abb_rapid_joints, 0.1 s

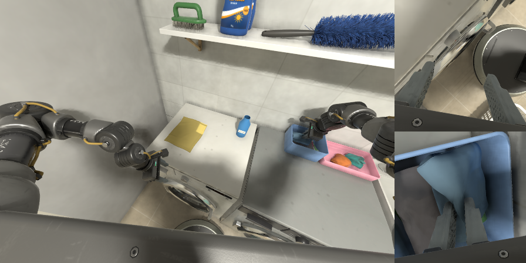R joints 79 43 -108 40 -48 6 23, 669 -590 390, 33 -12 -93, 88 -31 36, 13. L joints 78 45 -105 138 -56 -30 92, 357 174 425, 14 -35 -92, -98 -20 -7, 64. Torso joints 864. Base. Head 5 50. Camera 127 7 1006, 64 6 -77, 9 -100 0
T_ROB_R: MoveAbsJ [79.3,43.3,-108.0,39.8,-47.7,6.0,23.4], vmax, fine, tool0;
T_ROB_R: g_MoveTo 12.6;
T_ROB_L: MoveAbsJ [78.2,45.1,-105.3,137.7,-56.0,-29.9,91.6], vmax, fine, tool0;
T_ROB_L: g_MoveTo 64.1;
Set_torso [864.4];
Set_base [0.0,0.0,0.0];
Set_head [5.1,49.9];

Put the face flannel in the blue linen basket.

T_ROB_R: MoveAbsJ [79.4,43.7,-107.8,40.6,-48.2,5.9,23.5], vmax, fine, tool0;
T_ROB_R: g_MoveTo 10.6;
